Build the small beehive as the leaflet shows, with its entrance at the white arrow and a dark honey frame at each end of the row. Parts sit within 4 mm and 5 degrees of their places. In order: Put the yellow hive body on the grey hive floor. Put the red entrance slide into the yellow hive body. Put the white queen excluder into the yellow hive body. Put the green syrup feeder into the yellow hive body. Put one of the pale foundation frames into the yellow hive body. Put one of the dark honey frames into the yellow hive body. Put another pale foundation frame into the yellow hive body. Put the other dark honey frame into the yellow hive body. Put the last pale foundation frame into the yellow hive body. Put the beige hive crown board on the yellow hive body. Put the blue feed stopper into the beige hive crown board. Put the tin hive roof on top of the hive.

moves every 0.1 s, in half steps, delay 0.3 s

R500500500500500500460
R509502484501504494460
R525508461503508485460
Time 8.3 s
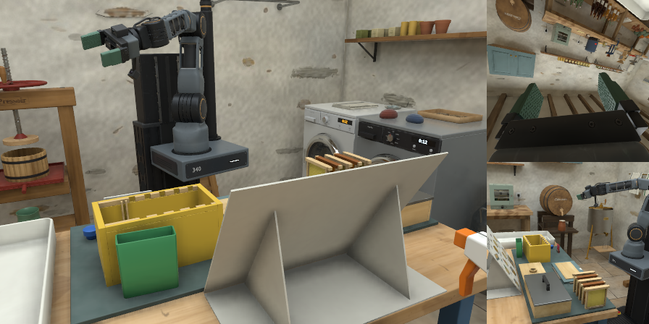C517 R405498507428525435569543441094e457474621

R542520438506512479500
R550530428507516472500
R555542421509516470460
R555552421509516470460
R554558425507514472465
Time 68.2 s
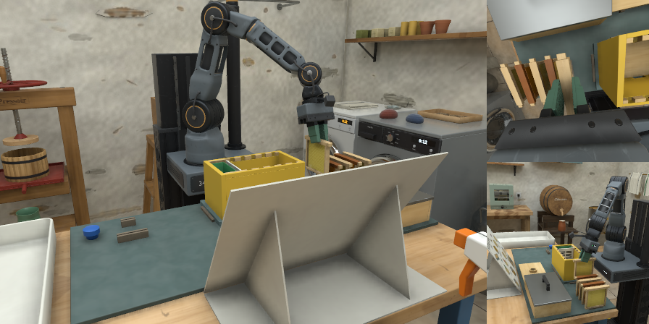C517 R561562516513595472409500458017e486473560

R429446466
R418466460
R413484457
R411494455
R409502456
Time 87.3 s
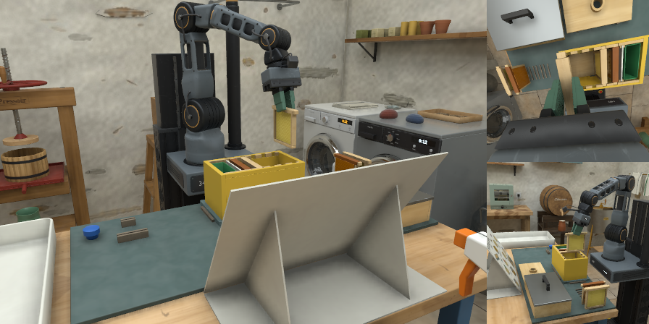C517 R532539502514595470409500458017e464472572

R491514494
hold
hold
hold
R500524502500500502500
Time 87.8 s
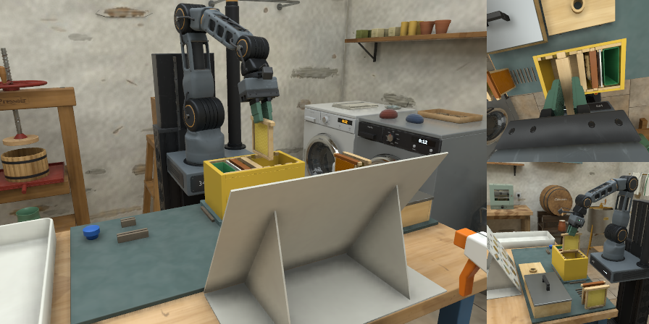C517 R518545496514594470409500459017e464472576

R500552502
R502572500
R500582500
R500580500
R498566500498500500500
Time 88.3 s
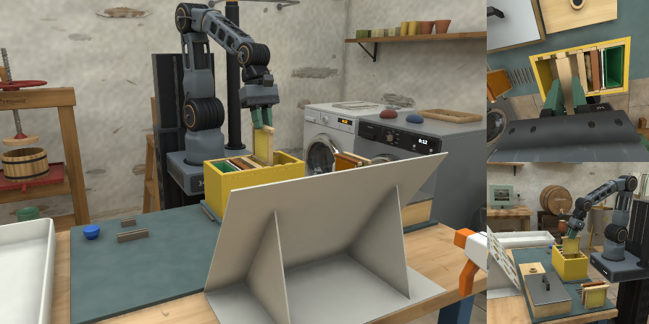C517 R518551496513595470409499459017e465472574

R498538500
R500516502
R500504500
hold
hold
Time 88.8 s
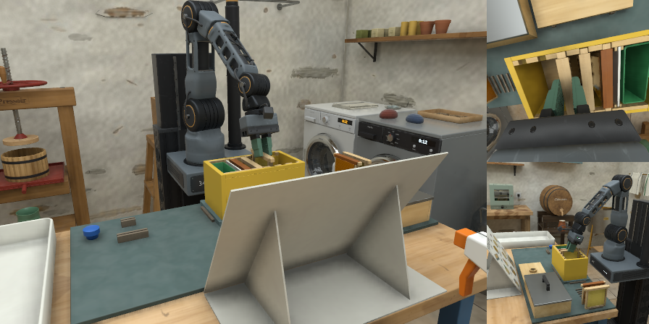C517 R518569496512595470409499459017e471471565

hold
R500506500
R500514500
R500518500
R500516500
R500512500
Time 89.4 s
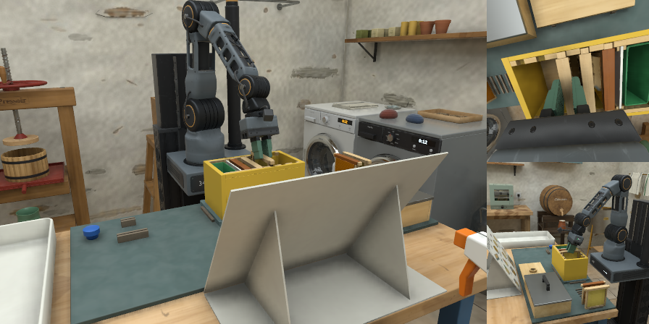C517 R518571496512594470409499459017e472471564

R500508500
hold
hold
hold
R500502500502500502510
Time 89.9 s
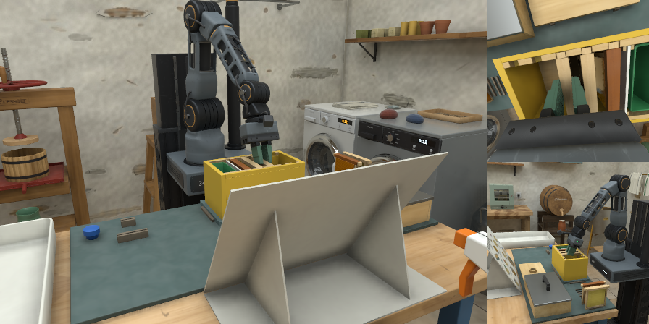C517 R518574496513594469409499459017e474472562

R500502500502500502507
hold
hold
hold
hold
hold
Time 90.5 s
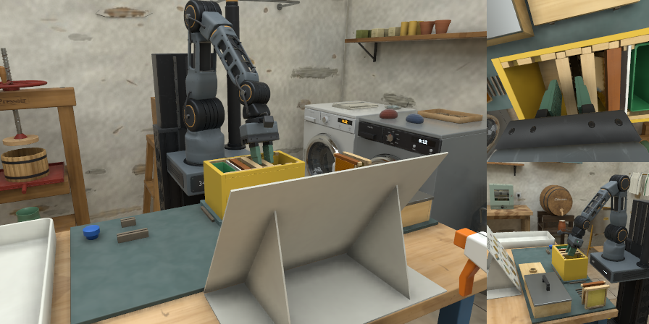C517 R518575496512595470409499459027e474472562

hold
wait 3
R500476500
R505452503500500500504
R531450517504500501500
R562460529509500503500
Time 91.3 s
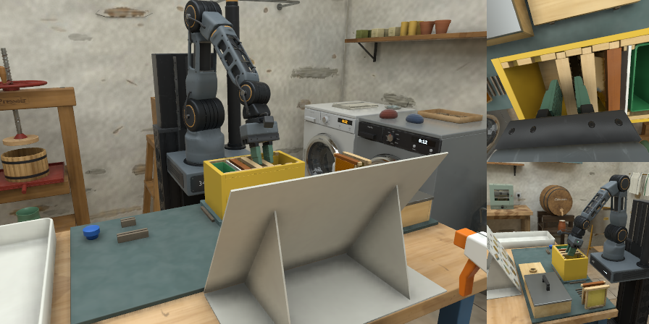C517 R518575496512595470409499459024e474472562

R580476538509500504500
R585488543511500504500
R587494543513500504500
R587498543511500504500
R587500545511500504500
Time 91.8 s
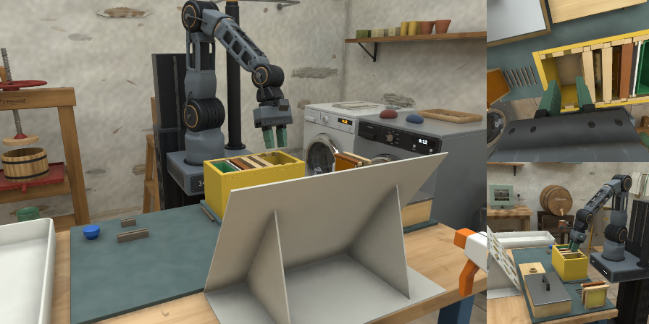C517 R530564502510596475409499459028e473471564

R587502545513500504500
R587504543513500504500
R589508543513498504500
R587512543513498504500
R585516543511500504500
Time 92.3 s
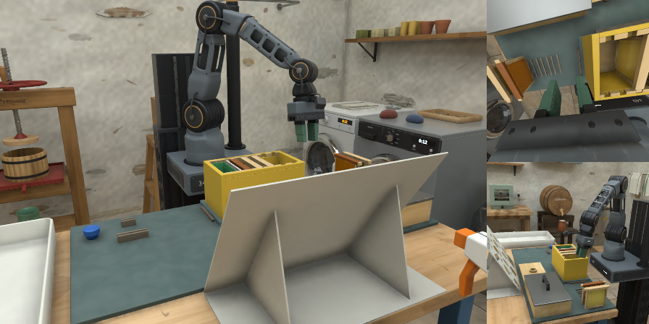C517 R554563514506599485409499459028e486473558

R585524543511500504500
R580534540511500504500
R558546528509500503500
R533552516
R513536506
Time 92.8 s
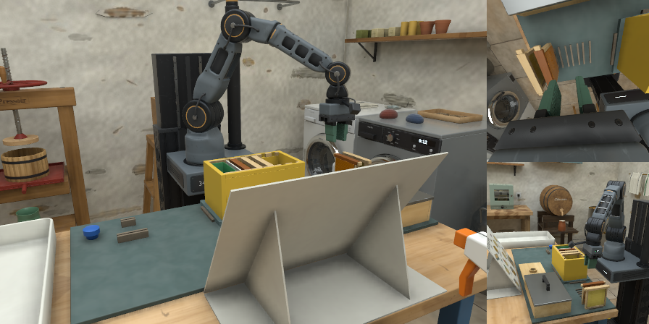C517 R578566525501600496409499458028e505481554

R504516501
hold
hold
hold
R500512500
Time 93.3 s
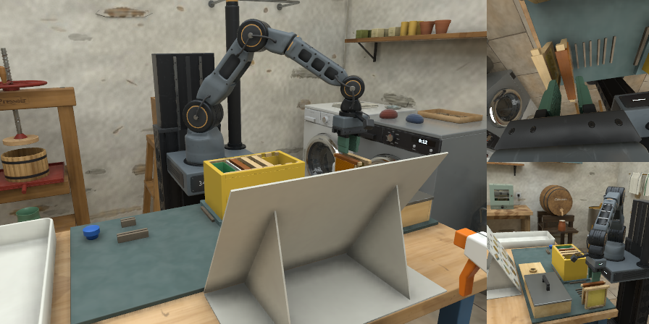C517 R587576530499600500409499458028e515487552

R500524500
R500526500502502500500
R498520500
R498512500
R500504500
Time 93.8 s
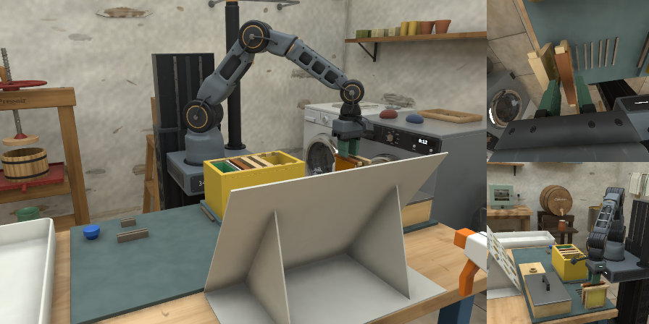C517 R587579530500600500409500458028e516488552

hold
R500500500500500500472
hold
hold
hold
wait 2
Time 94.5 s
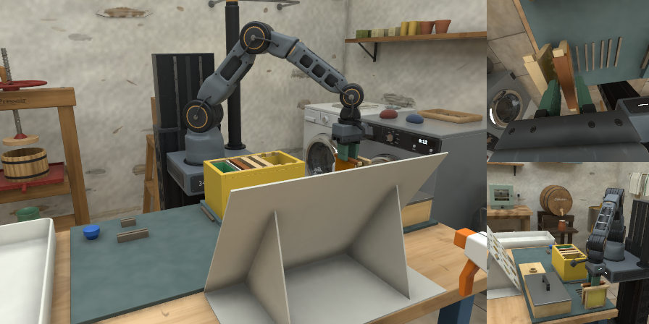C517 R587582530500600500409500459023e517489551

hold
hold
R500476500
R500448498
R496422499
R493404497
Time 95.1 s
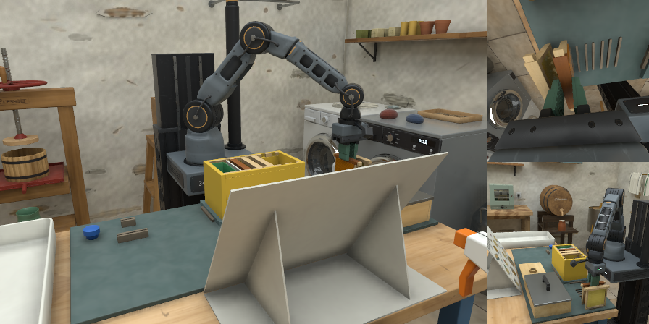C517 R586581530500600501409500459017e517489551

R486400492
R477402488
R464406482
R451416478
R436430471
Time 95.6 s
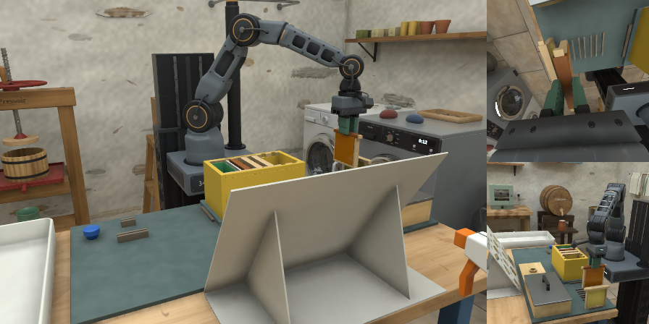C517 R584558528500600500409500459017e509483554

R424448463
R415468458
R411484457
R409494456
R409500456
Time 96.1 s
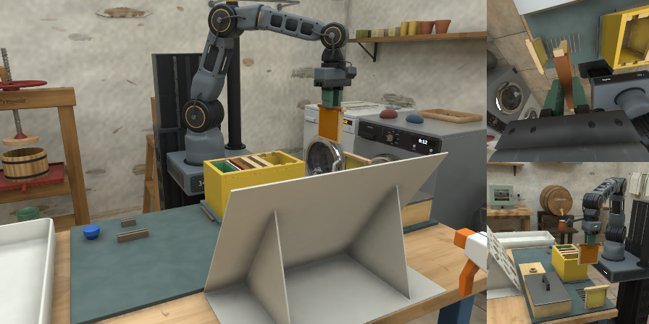C517 R568538521500600501409501459017e494476556

R406506454
R411512457
R429526466
R449536475
R475526486
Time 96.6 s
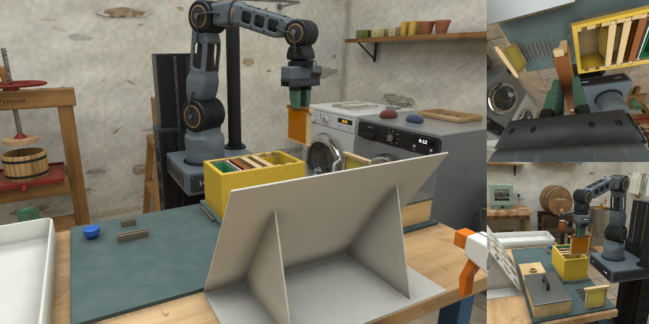C517 R542538509501600501409501459017e478472560

R491512496
hold
hold
hold
R502524500
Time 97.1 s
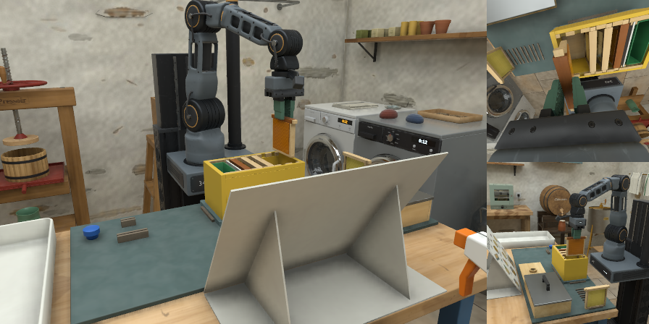C517 R533544505500600501409500459017e475472562

R502552500
R502574500
R500582500
R498580500
R498566500
R500538500
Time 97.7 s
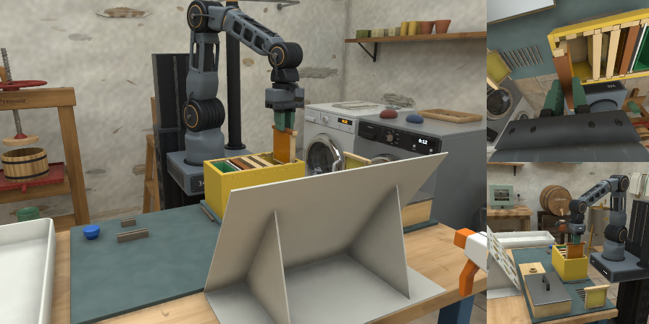C517 R533554504500600500409500459017e478472559

R500516500
hold
hold
hold
R500504502
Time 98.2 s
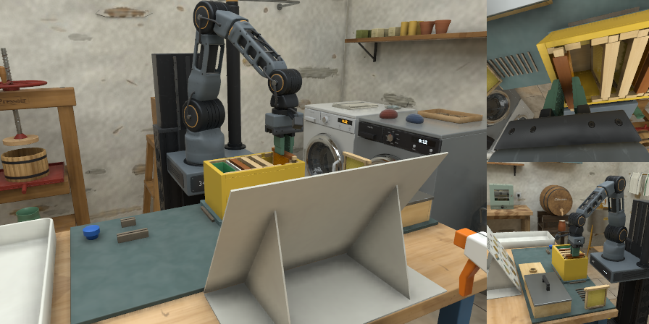C517 R533569504500600500409500459017e483473554

R498508502
R498510500
R500510500
R500508500
R500504500
hold
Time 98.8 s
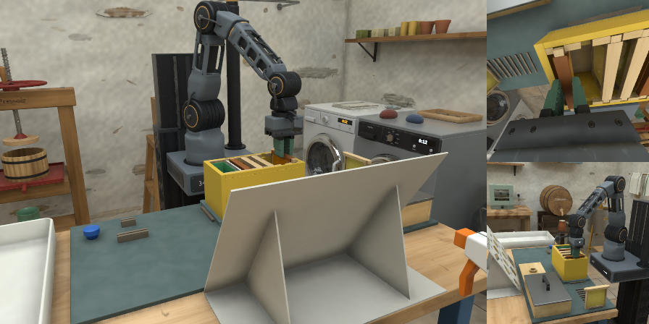C517 R533571505500600500409500459017e483473554

R500500500
hold
hold
R500500500500498500510
R500500500500498500509
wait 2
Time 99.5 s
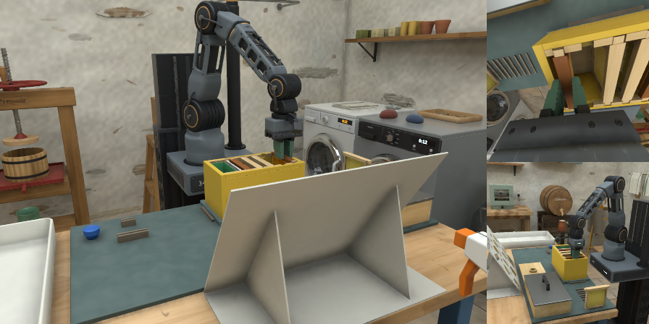C517 R533572505500600500409500459017e484474553

hold
hold
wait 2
R500492500
R504484501
R529472513496500499500
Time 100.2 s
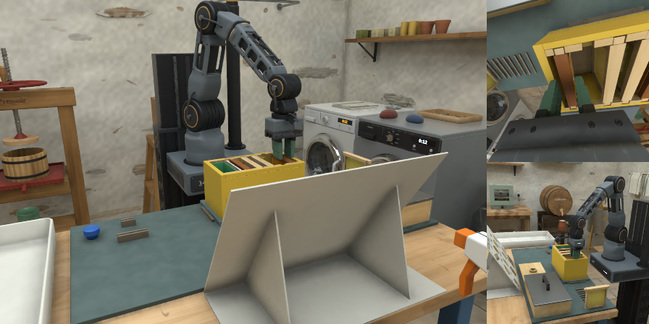C517 R533572505500600500409500458026e484474553

R558466526491500497500
R577474535489500494500
R588484539487500494500
R593492540487500494500
R595496542486500492500
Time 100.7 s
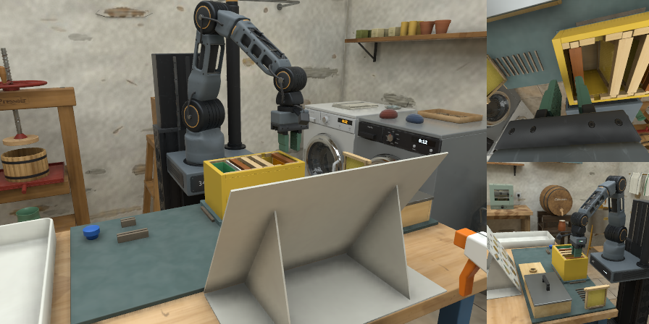C517 R540567508501600497409500458026e483473556

R593500540486500492500
R593500542486500492500
R593504542488500492500
R593508540488500492500
R590516538486500492500
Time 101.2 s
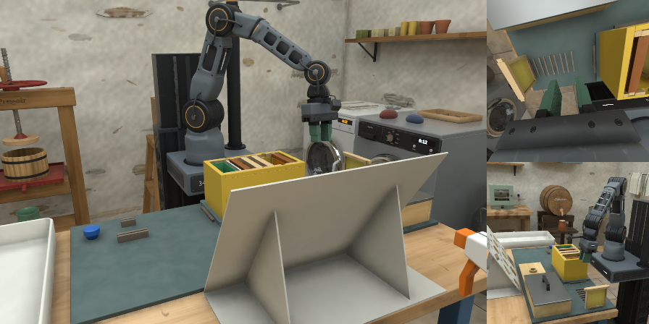C517 R565564518506598484409499458026e493475556

R584524538487500494500
R564538529491500496500
R540548517495498495500
R519534507497498496500
R506516501
